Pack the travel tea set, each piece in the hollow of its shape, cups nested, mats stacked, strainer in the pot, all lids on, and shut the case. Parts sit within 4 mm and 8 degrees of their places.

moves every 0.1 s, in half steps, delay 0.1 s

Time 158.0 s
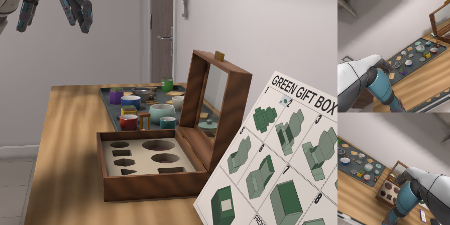C515 R435524540500600500598500518119t521487652i530630654m506630655e404538443 L403531667500600500402500482119t521514652i530370654m506370654e323561716

hold
B502498500
B508493500
B515485500
B522478500
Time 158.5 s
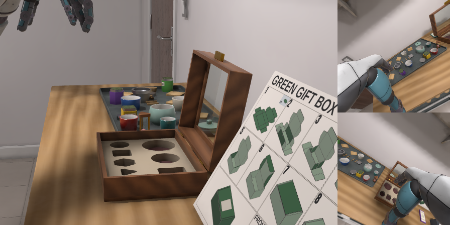C515 R437523539500600500598500518119t521487652i530630654m506630655e406538442 L405531666501600500402500482119t521514652i530370654m506370654e324561715

B528472500
B532469500
B533468500
B532468500
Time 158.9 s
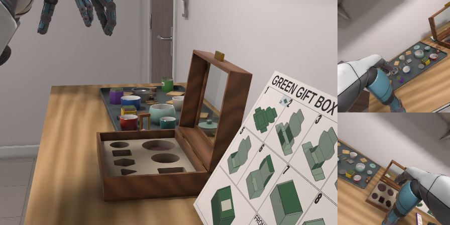C515 R452524528500600500598500518119t521487652i530630654m506630655e419538433 L420531655500600500402500482119t521514652i530370654m506370654e337561706

B530470500
B527473500
B522478500
B515485500
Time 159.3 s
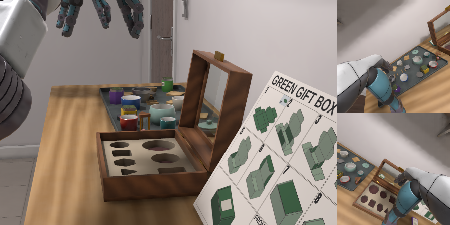C515 R467524518500600500598500518119t521487652i530630654m506630655e434538422 L435531645500600500402500482119t521514652i530370654m506370654e353561696

B508493500
hold
hold
hold
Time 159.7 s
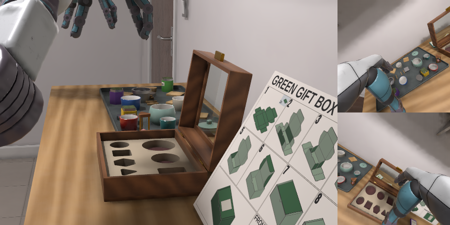C515 R470524516500600500598500518119t521487652i530630654m506630655e440538419 L439531643500600500402500482119t521514652i530370654m506370654e358561692

hold
hold
hold
hold
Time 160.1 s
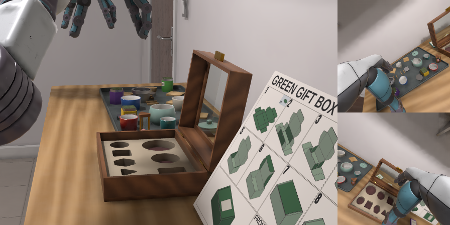C515 R470524516500600500598500518119t521487652i530630654m506630655e439538419 L439531643500600500402500482119t521514652i530370654m506370654e358561692

hold
hold
R501502496 L503502497
R503508481500498500500e483492471 L512514489t500499500i500501500m500501500e493492505
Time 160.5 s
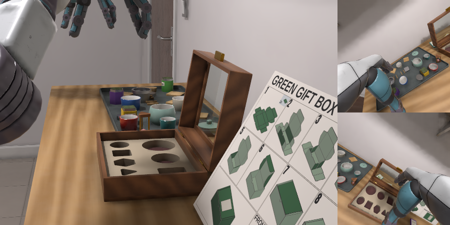C515 R470524516500600500598500518119t521487652i530630654m506630655e439538419 L438531643500600500402500482119t521514652i530370654m506370654e358561692

R506514463e463482439 L521526479t500493502i500505501m500503500e484482510
R510522437500496500500e436472406 L532540467500498500500t500498501i500502501e481474513
R513528418500494500500e416470389 L544554456t500496501i500504501m500505500e485468511
R514532411503494500500 L549562453498498499500t500495500i500506500m500505500e493472508
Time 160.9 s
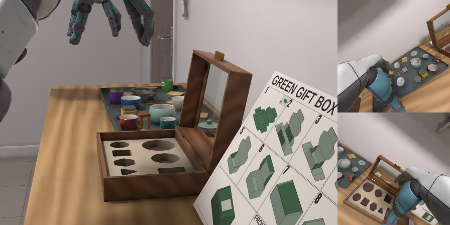C515 R472528506500600499598500520119t521487652i530630654m506630655e432534407 L444538638499600500402499481117t521510653i530373654m506373654e356557694

R516530413503494500500e421514414 L551562451500496497500t500493500i500507500m500506500e515494495
R517532414502494501500 L551564454t500492500m500505500
R517530414502494501500 L551564454498498499500t500492500i500504500m500506500
R517532414500494500500 L548564454i500505500m500508500
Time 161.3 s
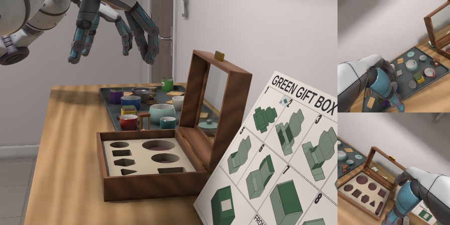C515 R475535487500600500597500525119t521487652i530630654m506630655e414535388 L455552627500600500402500479100t522501655i530381655m506380654e359556693

R517530414500496500500 L547560453498498499500t500497498i500506500m500510500
R516530413500496500500 L547562453501496498500t500495500i500507500m500510500
R516530413501494498500 L548562454t500494500i500509500m500505500
R514532414501494498500 L543556458501498498500t500495500i500510500m500505500
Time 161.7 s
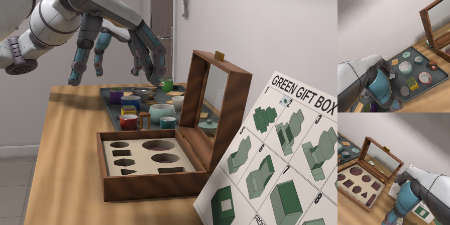C515 R478541468500600500596500529119t521487652i530630654m506630655e398538376 L465566617500600500403500477084t522495653i530389655m506391654e369564686

R513532416500494500500 L536548462t500495500i500505500m500505500e530522478
R514530414500496500500e428486466 L527536473498498499500t500496500i500505500m500505500
R514528414500494500500 L519524482t500496500m500505500
R514528414500494500500 L511512491t500496500
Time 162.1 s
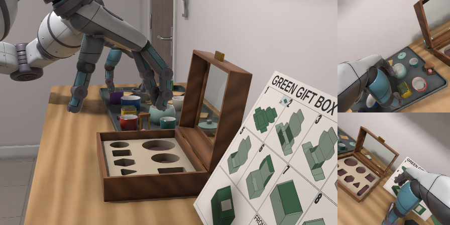C515 R482548449500600500594500533119t521486652i530630654m506630655e382537368 L472575610500600500403500476072t522489653i530398655m506397654e376569681

R513532416500494500500 Lt500498500i500502500m500501500
R516532415 Lt500492500i500506500m500503500
R517532414500496500500 Lt500499500i501500500m500501500
R517532414500494500500 Lt500499500i500498500
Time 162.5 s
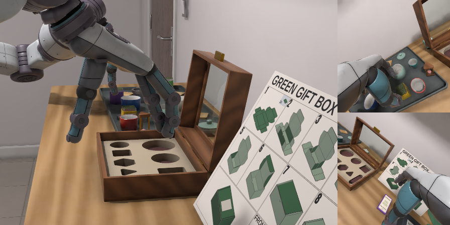C515 R485555431500600500593500537119t521486652i530630654m506630655e370534363 L473576609500600500403500476062t522483653i530402655m506400654e377570680

R516532415501494498500 Li500497500m500499500
R515528423498496499500
R513524434498496499500
R508518451500496500500
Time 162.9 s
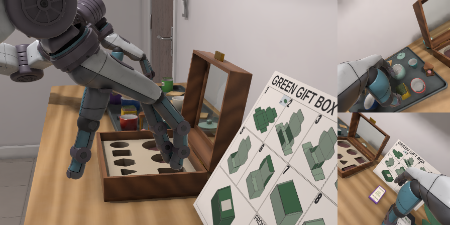C515 R488561413500600500591500541119t521486652i530630654m506630655e362531362 L473576609500600500403500476064t522484653i530400655m506400654e377570680

R505512467
R502504483
hold
R500500500
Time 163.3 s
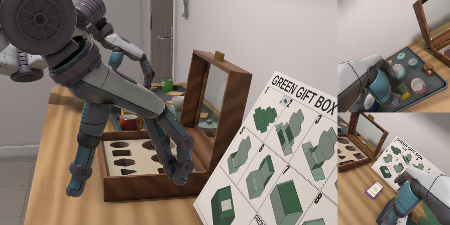C515 R489563407500600500590500543119t521486652i530630654m506630655e360530361 L473576609500600500403500476064t522484653i530400655m506400654e377570680

hold
L500502500
L501510498
L501518498
L501530498
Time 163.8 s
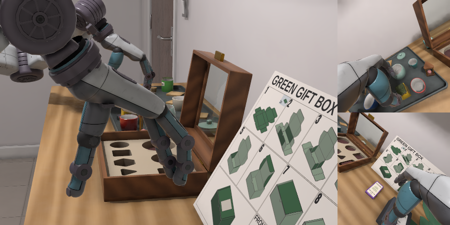C515 R489563407500600500591500542119t521486652i530630654m506630655e360530361 L473577609500600500403500476064t522484653i530400655m506400654e376570680

L501538498
L501542498500498500500
L501540498
L501538498
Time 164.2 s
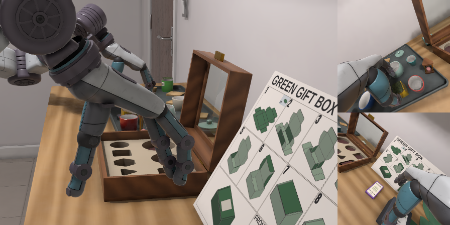C515 R489563407500600500591500542119t521486652i530630654m506630655e360530361 L474584609500600500403500475064t522484653i530400655m506400654e374574680

L503532500
L501524498
L500518500
hold
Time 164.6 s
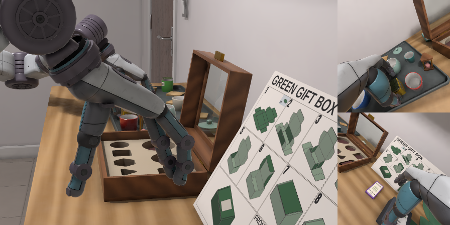C515 R489563407500600500591500542119t521486652i530630654m506630655e360530361 L474591608500600500403500475064t522484653i530400655m506400654e373577680

hold
hold
L501500498t500496500i500503500m500504500
Lt500493500i500507500m500507500
Lt500490500i500510500m500510500
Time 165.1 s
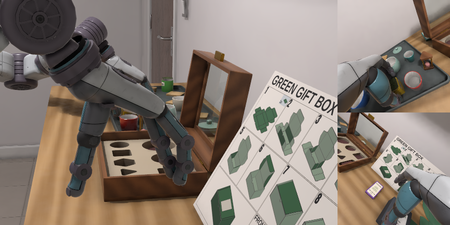C515 R489563407500600500591500542119t521486652i530630654m506630655e360530361 L474592608500600500403500475063t522483653i530400655m506400654e372578680

Lt499489500i500511500m500510500
Lt499490500i500511500m500511500
Lt500490500i500506500m500505500
Lt500500499i500502499m500500499
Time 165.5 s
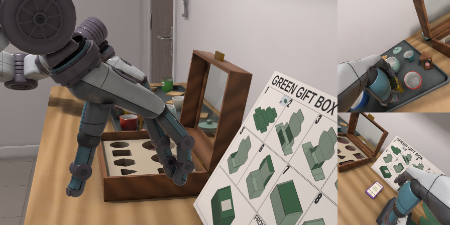C515 R489563407500600500591500542119t521486652i530630654m506630655e360530361 L474592608500600500403500475039t521472654i530413655m506413655e372578680

Lt501494498i500504499m500501499
Lt501489497i500508498m500504498
Lt501486497i500509498
Li500510498m500505499
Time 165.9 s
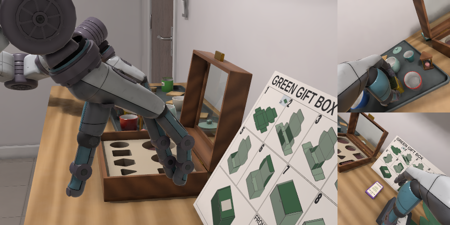C515 R489563407500600500591500542119t521486652i530630654m506630655e360530361 L474592608500600500403500475038t521472653i530414655m506413654e372578680

hold
hold
Lt501487498
hold
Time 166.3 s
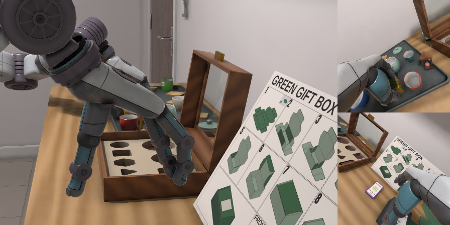C515 R489563407500600500591500542119t521486652i530630654m506630655e360530361 L474592608500600500403500475037t521471653i530414655m506413654e372578680

hold
L500480500
L500458500
L501436498e524470500
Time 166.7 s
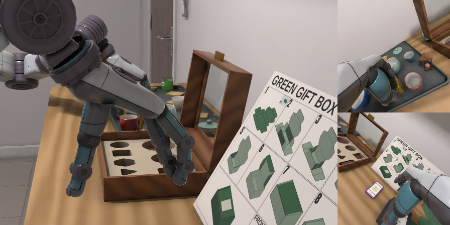C515 R489563407500600500591500542119t521486652i530630654m506630655e360530361 L474589608500600500403500475037t521472653i530414655m506414654e373577680

L500424494
L502428480
L502446464
L503468442502502501500
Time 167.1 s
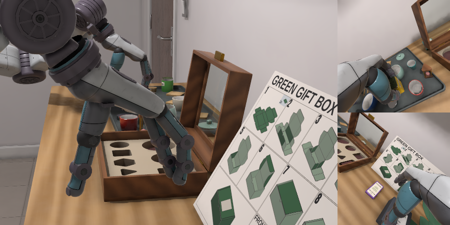C515 R489563407500600500591500542119t521486652i530630654m506630655e361531361 L474575605500600499403500475037t521472653i530414655m506414654e379571678

L502486425
L503496415500502500500e557494457
L506500412500502500500e553472467
L504500410e552452471
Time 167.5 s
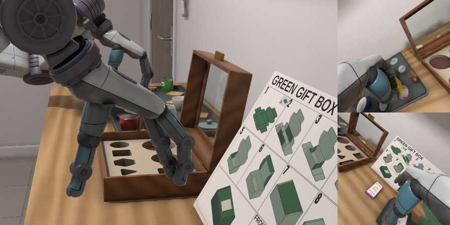C515 R489563407500600500591500542119t521486652i530630654m506630655e361531361 L475572589500600500403500476037t521472653i530414655m506414654e391570670

L503502409500502500500e553456467
L503502409500504500500e551458463
L503504409e551462457
L504500410e550456456
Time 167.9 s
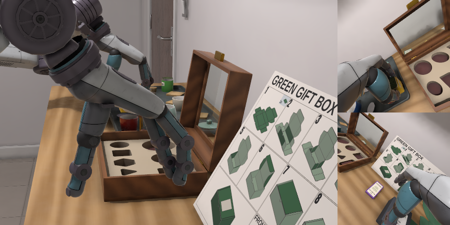C515 R489563407500600500591500542119t521486652i530630654m506630655e361531361 L476572569500600501402500478037t521472653i530414655m506414654e403560662

L503502412497502500500e548458454
L503500412498504499500e546468447
L503502412e546460445
L504502410500502500500e544462440
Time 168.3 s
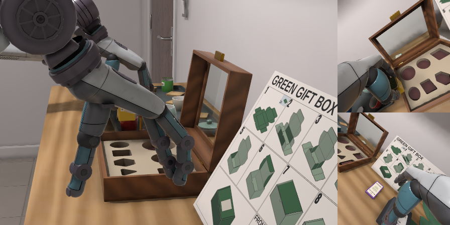C515 R489563407500600500591500542119t521486652i530630654m506630655e361531361 L476573550500600500402500480037t521472653i530414655m506414654e413552651

Re500504500 L503504412
L503508418498502499500e538500435
L503520430t502486497i499509498
L501534456498502499500
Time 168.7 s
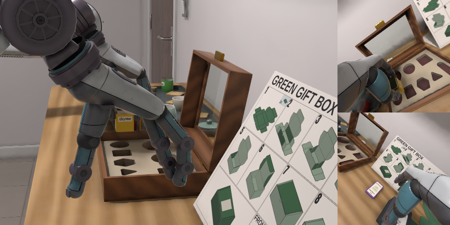C515 R489564407500600500591500542119t521486652i530630654m506630655e361531361 L477574531500600500402500481037t521472653i530414655m506414654e423547637

L499550480
L501546496
L500536500e495514503
L500518500
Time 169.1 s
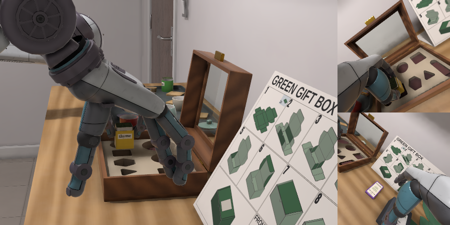C515 R489563407500600500591500542119t521486652i530630654m506630655e361531361 L477584527500600500402500481037t522471653i529414655m506414654e425553632

hold
hold
hold
hold
L497502500500502500500
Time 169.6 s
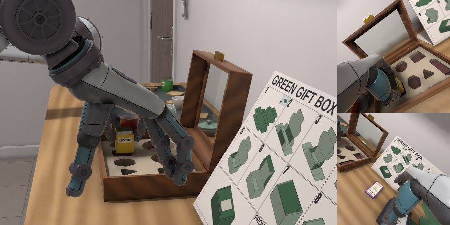C515 R489563407500600500591500542119t521486652i530630654m506630655e360531361 L477585527500600500402500481037t522471653i529414655m506414654e424553633

L496504499497502500500
L493504499496502499500
L493504499
L496502499498502499500
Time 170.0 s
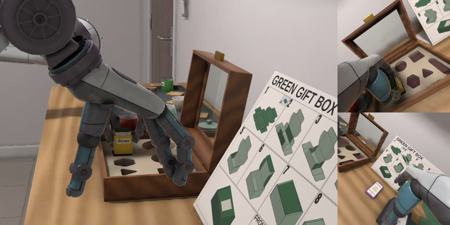C515 R489563407500600500591500542119t521486652i530630654m506630655e360531361 L476586527501600498401500483037t522471653i529414655m506414654e423554634

L498502499
L500504500
L500508500
L500510500
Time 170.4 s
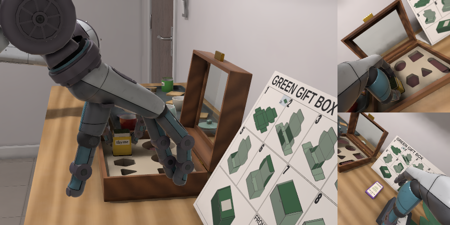C515 R489563407500600500591500542119t521486652i530630654m506630655e360531361 L475587527501600498401501484037t522471653i529414655m506414654e423555634

L500510500
L500508500
L500508500
L500510500
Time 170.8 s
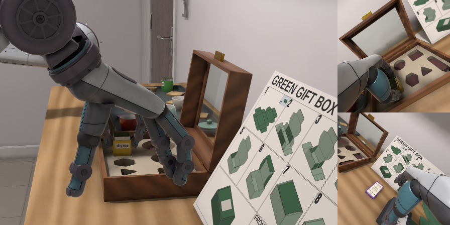C515 R489563407500600500591500542119t521486652i530630654m506630655e360531361 L475589527501600498401501483037t522471653i529414655m506414654e423556634

L500510500
L500510500
L500510500
L500510500
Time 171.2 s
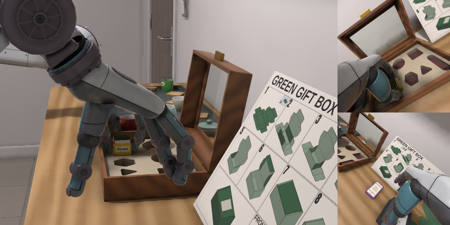C515 R489563407500600500591500542119t521486652i530630654m506630655e360531361 L475591527501600498401501483037t522471653i529414655m506414654e422557635

L500510500
hold
L500500500t500487498
hold
hold
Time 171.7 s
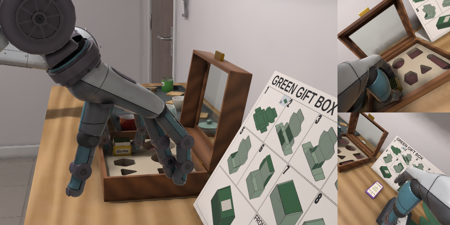C515 R489563407500600500591500542119t521486652i530630654m506630655e360531361 L475592527501600498401501483037t522471653i529414655m506414654e422558635

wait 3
Lt500488497i500508498
Lt500495499i500504499m500502499
Lt500501500i500499500m500499500
hold
Li500499500m500499500
Lt500501500i500499500m500499500
Lt500502500i500498500m500498500
Lt500504500i500496500m500496500
Li500497500m500497500
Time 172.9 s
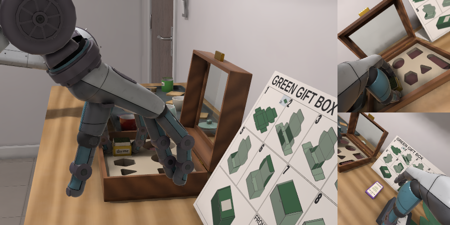C515 R489563407500600500591500542119t521486652i530630654m506630655e360531361 L475592527501600498401501483043t521474653i530411655m506411654e422558635

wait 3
Lt500503500
hold
hold
L497480500t500504500
L499456502
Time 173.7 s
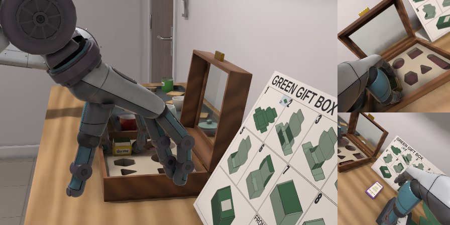C515 R489563407500600500591500542119t521486652i530630654m506630655e360531361 L476592527501600498401501483046t521475653i530409655m506409654e422558635

L500434503t500502500
L502424510t500498500e506456502
L505432531
L506452553502498501500i500499500m500499500
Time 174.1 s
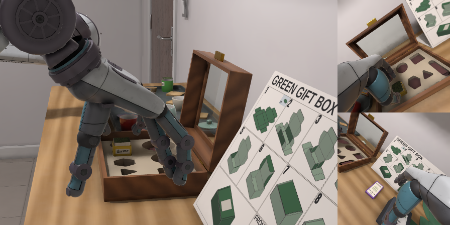C515 R489563407500600500591500542119t521486652i530630654m506630655e360531361 L475579528501600498401501484049t521478653i530409655m506409654e423552634

L508476573
L511490587500496500500e462494568
L512500596
L512500598500496500500t500501500m500499500
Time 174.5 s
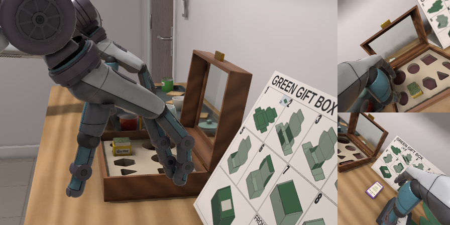C515 R489564407500600500591500542119t521486652i530630654m506630655e360531361 L477573542501600498402501482048t521476653i530408655m506408654e418548646

L513500597500494500500e449500567
L513500597i500499500
L512498596502496501500
L510500597e445496556
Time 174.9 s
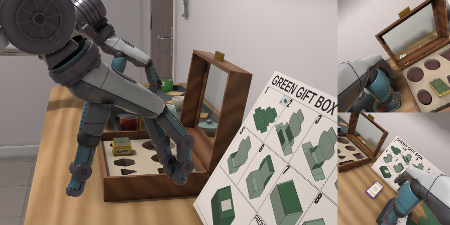C515 R489563407500600500591500542119t521486652i530630654m506630655e360531361 L480572564501600498402501479050t521477653i530407655m506407654e407549661

L512500596500496500500
L510500597500494500500t500501500m500499500
L510500597e445498547
L512498598500496500500i500499500
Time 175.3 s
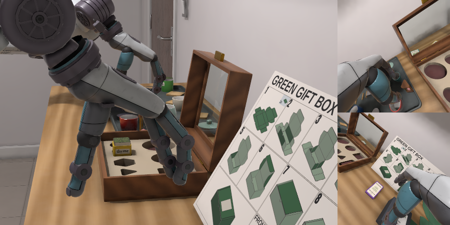C515 R489563407500600500591500542119t521486652i530630654m506630655e360530361 L483572585501600498403500476050t521477653i530407655m506407654e395549672

L512498598500496500500
L512502598500496500500t500501500e447494539
L512502596501496498500
L512500596501496498500i500499500m500499500
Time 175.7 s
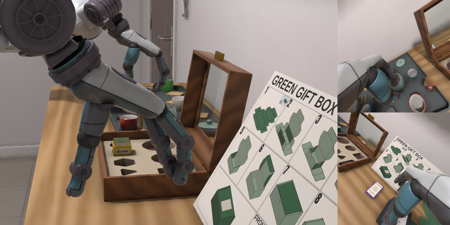C515 R489563407500600500591500542119t521486652i530630654m506630655e360531361 L486572606500600498404500473052t521478653i530406655m506406654e383548682

L512498596500496500500
L513500597500496500500t500501500e458492524
L513500597500496500500
L512500596500496500500
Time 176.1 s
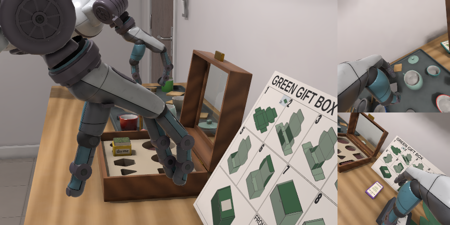C515 R489563407500600500591500542119t521486652i530630654m506630655e360531361 L489572627500600499404500471053t521479653i530405655m506405655e373547688

L512500596501496498500
L512500596501494498500i500499500m500499500e468492515
L512500596
L510498597501496498500t500501500
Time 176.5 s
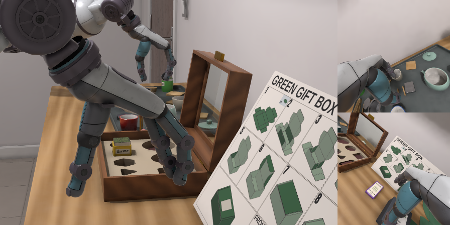C515 R489563407500600500591500542119t521486652i530630654m506630655e360531361 L491572648500600499405500467054t521479653i530405655m506405655e366546691

L510502597502496501500
L513500597501496498500e485494508
L513502597501496498500
L510500597501496498500t500501500i500499500m500499500
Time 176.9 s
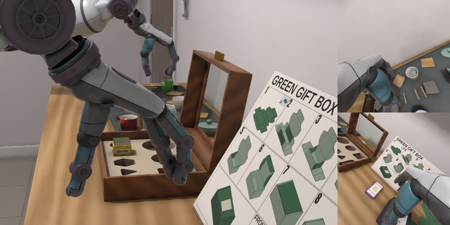C515 R489563407500600500591500542119t521486652i530630654m506630655e360531361 L494572669500600499406500465055t521480653i530404655m506404655e362545693

L512498596501496498500
L512500596501494498500e500492500
L513500594
L513500594503496500500
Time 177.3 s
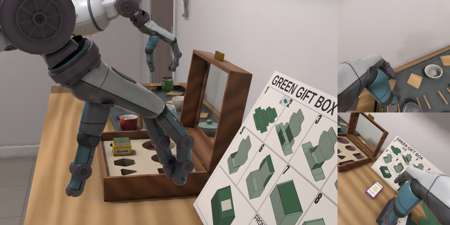C515 R489563407500600500591500542119t521486652i530630654m506630655e360531361 L497572690500600499408500462057t521480653i530404655m506403655e361545694

L512504596502496501500
L515500595501496498500t500501500i500499500m500499500
L513506591501496498500e519492493
L509516580503496500500
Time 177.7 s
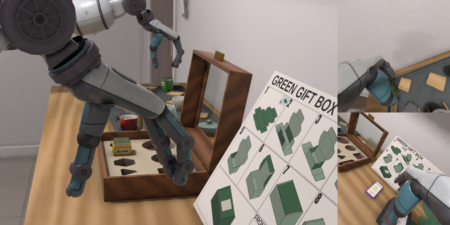C515 R489563407500600500591500542119t521486652i530630654m506630655e360530361 L500573711500600499409499460057t521481653i530403655m506403655e365544692

L507534562503496500500
L505554539
L503568518
L500570506
